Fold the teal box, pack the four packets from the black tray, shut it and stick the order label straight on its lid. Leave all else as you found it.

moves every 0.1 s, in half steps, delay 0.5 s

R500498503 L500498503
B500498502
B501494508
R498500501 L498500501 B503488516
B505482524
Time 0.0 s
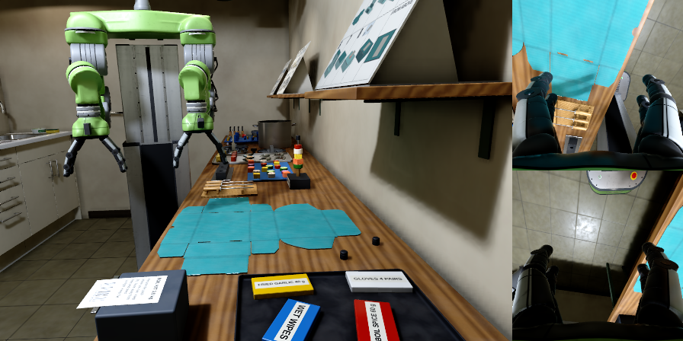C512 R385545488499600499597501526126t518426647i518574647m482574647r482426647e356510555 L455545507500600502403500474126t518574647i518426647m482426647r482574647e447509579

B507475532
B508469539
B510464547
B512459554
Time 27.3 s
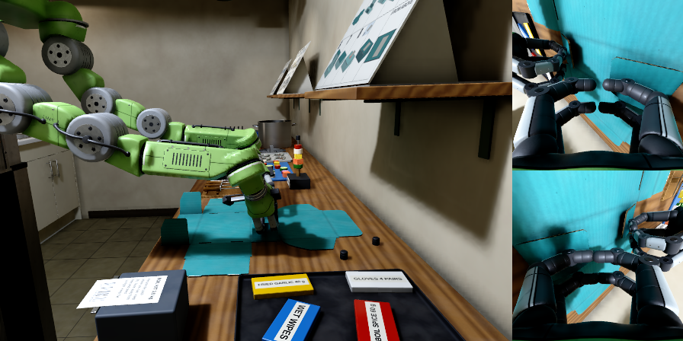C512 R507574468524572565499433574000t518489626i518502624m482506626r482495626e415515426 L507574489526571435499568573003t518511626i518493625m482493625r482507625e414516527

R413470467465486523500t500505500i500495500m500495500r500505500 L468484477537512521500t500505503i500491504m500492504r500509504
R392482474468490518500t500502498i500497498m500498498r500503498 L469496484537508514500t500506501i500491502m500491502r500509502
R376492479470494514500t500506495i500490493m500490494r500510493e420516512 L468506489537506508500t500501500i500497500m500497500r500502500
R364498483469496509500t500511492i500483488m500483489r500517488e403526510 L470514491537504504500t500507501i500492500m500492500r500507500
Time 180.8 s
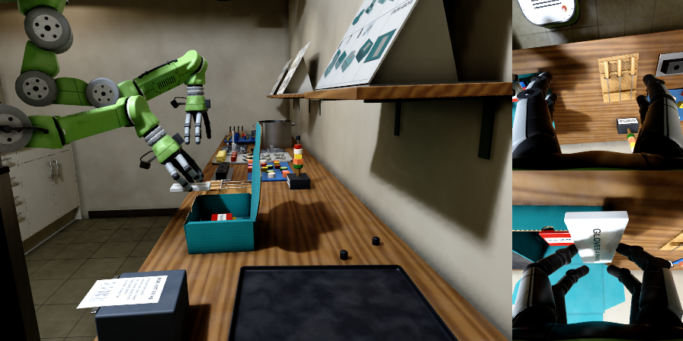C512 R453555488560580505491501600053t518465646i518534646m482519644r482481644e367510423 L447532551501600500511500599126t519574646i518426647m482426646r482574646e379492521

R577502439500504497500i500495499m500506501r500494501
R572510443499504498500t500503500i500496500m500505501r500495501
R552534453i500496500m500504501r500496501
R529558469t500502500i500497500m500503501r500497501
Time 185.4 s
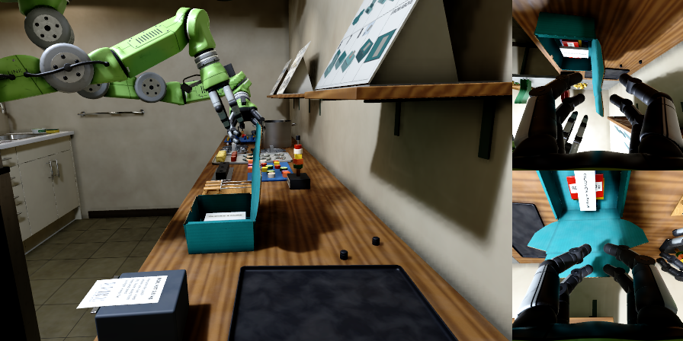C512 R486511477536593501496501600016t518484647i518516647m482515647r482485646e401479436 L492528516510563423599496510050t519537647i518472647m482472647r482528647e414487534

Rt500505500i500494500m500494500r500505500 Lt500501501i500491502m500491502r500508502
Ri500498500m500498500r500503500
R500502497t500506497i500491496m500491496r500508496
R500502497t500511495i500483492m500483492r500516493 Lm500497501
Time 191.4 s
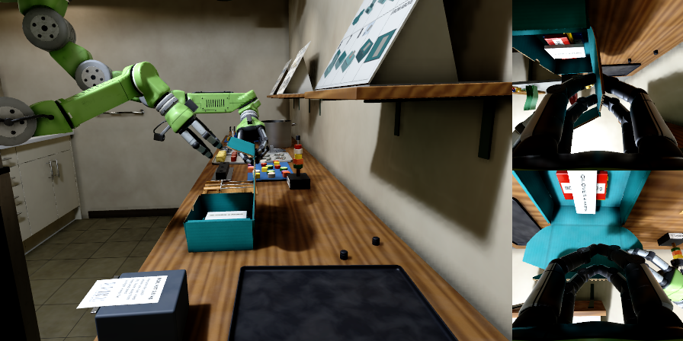C512 R467530476566575505490502600000t518495646i518505646m482505646r482495646e371506423 L496541498507560420600490502000t519505645i518492646m482495645r482508646e417492526

R544496401498434514500t500494500i500508500m500507500r500493500e592474483 L500516523535500518500t500491497i500515494m500514494r500484494
R568508418502430509500t500497500i500502500m500502500r500498500e619472476 L500506510t500482491i500527485m500527485r500472485
R581512435505434506500t500496500i500506500m500505500r500495500e630460471 Lt500477486i500533479m500533477r500467478
R580510449507442502500t500493500i500508500m500509500r500492500e626442469 Lt500478487r500468479
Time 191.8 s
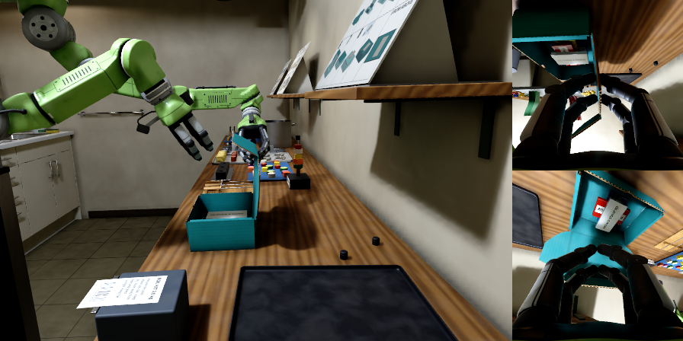C512 R465528452547585523452503588000t518491646i518508646m482508646r482492646e367504414 L496542501502571430600497501002t518508645i518490646m482493646r482511646e419490526

R576508460507448502500t500499500i500501500m500502500r500499500 L496500501502500499500i500531480m500532479
R568508469506454501500t500496500i500504500m500505500r500496500 Lr500469480
R560506475506462501500t500494500i500506500m500506500r500494500
R553506480504466499500r500493500
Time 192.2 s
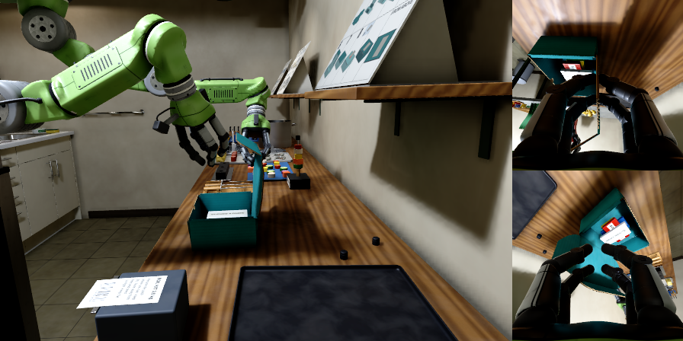C512 R474528434523588540416497555011t518486647i518513647m482513647r482487647e384499410 L496546506494584445600508501000t518506645i518493645m482494645r482507645e424484524

R553506483504468499500
R541506488503474498500e576460486
R521502494e541482493
R503502500499498498500e513502500
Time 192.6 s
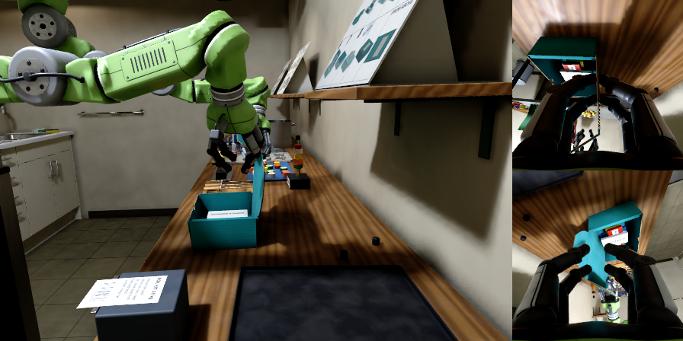C512 R490530424502586551402492517024t518479647i518520647m482520647r482480647e414485402 L496546506495584446600507502000t518506645i518493645m482495645r482507645e424483523

R497496502
hold
hold
R504536537508496501500 Lt500481489i500529483m500529482r500471483
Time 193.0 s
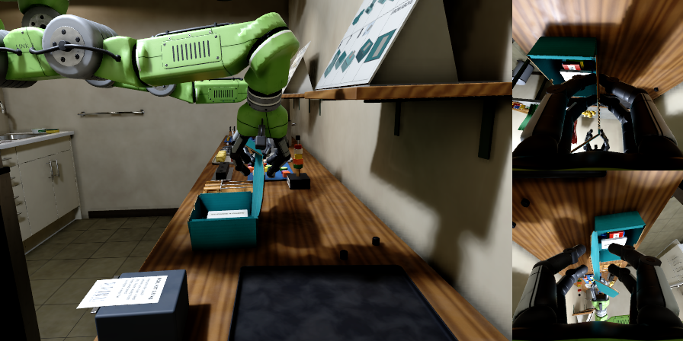C512 R498532421492584554400492498032t518476647i518524647m482524647r482476647e427477399 L496546506495584446600507502000t518506645i518493645m482495645r482507645e424483523

R508568568517494502500t500504500i500496500m500496500r500503500 Lt500491495i500514493m500514493r500486493
R504574569t500506500i500494500m500494500r500505500 Lt500501500i500500501m500501500r500500501
R498556545504500499500t500506500r500505500 Li500499500m500499500r500501500
R494530525t500503499i500495499m500496499r500504499
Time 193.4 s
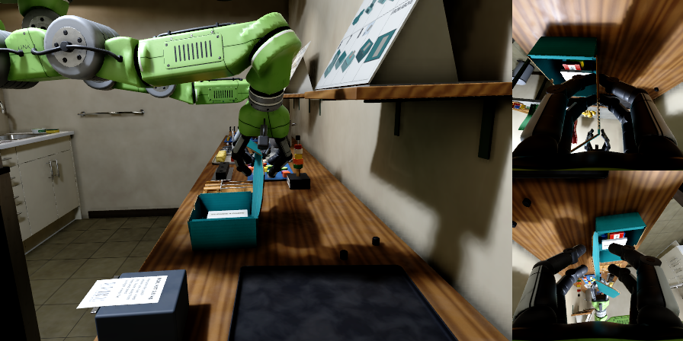C512 R498531421493584553400492498032t518476647i518524647m482524647r482476647e428477399 L496546506495584446600507502000t518506645i518493645m482495645r482507645e424485523

Rt500508497i500487496m500488496r500512496 Lt500501499i500499499m500499499r500500499
Rt501500500i500499500m500499500r500501500 L493498498t500503500i500497500m500497500r500502500
R494498499t500498501i500503501r500499501 Lt500509500i500492500m500490500r500508500
Lt500508501i500492501m500490501r500509501
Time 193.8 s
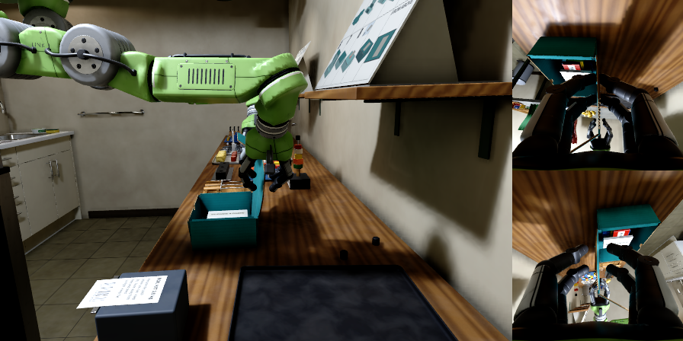C512 R500543432489580559401491495024t518480647i518520647m482520647r482479647e432479402 L496546506495584446600507502000t518508645i518492646m482493646r482509646e424484523

Rr500498501 Lt500506501m500493501r500506501
hold
Rt500503500i500497500m500497500r500502500 L494498502498498501500
Rt500505500i500495500m500495500r500505500 L495498517490494503500
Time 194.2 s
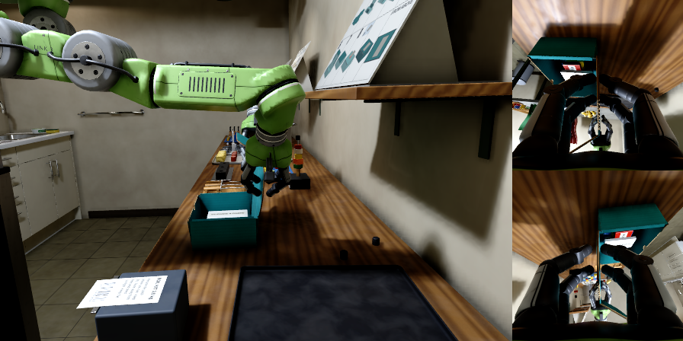C512 R500546434490580560400491495015t519483646i518515646m482515646r482484646e432482403 L496546506495584446600507502008t518512645i518488645m482489645r482512645e424485523

Rt500505500i500495500m500495500 L495500529483488504500t500498500i500502500m500502500r500498500
Rt500505500i500495500m500495500r500505500 L496500527487490503500t500496500i500504500m500504500r500495500
Rt500505500i500495500m500495500r500505500
Rt500505500i500494500m500495500r500505500 Lt500496500i500504500m500504500r500495500
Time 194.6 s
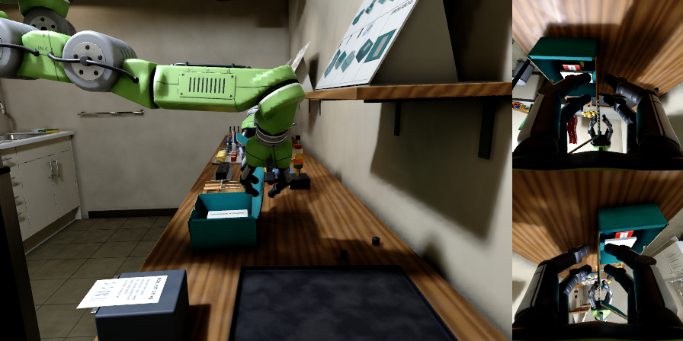C512 R500546434490580560400491495019t518482647i518517647m482517647r482482647e432482403 L496546506495584446600507502019t518517646i518482646m482483646r482518646e424485523

Rt500505500i500494500m500494500r500505500 Lt500496500i500504500m500504500r500495500
Rt500505500i500495500m500494500r500505500 Lt500496500i500504500m500504500r500495500
Rt500504498i500493497m500493497r500505498 Lt500496500i500504500m500504500r500495500
Rt500512493i500481490m500482490r500517491 Lt500496500i500504500m500504500r500495500
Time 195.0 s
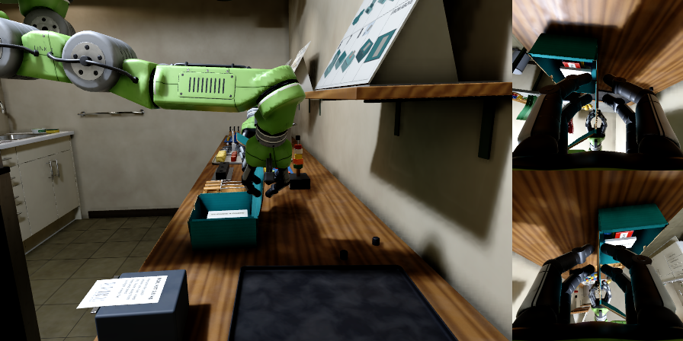C512 R500546434490580559400491495007t518489647i518512647m482512647r482488647e432482403 L496546510496579439599510507014t518515646i518485646m482485646r482515646e425483528

Rt500520488i500471482m500471482r500527483 Lt500496500i500504500m500504500r500495500
Rt500522487i500469480m500470480r500530481 Lt500496500i500499500m500502500r500500499
Lt500494497i500511495m500512495r500488494
Lt500486492i500523487m500523487r500476486
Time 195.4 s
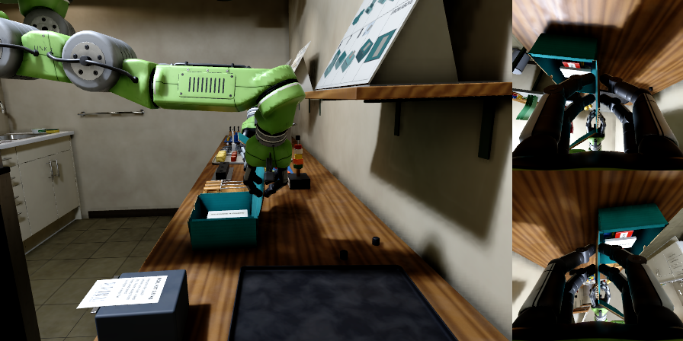C512 R500546434490580560400492495000t518492648i518508648m482508648r482492647e432482403 L496546510496579439599510507005t518510646i518489646m482489646r482510647e425482528

Rm500471481 Lt500480488i500532481m500531480r500469481
Li500530482
hold
Lm500529482
hold
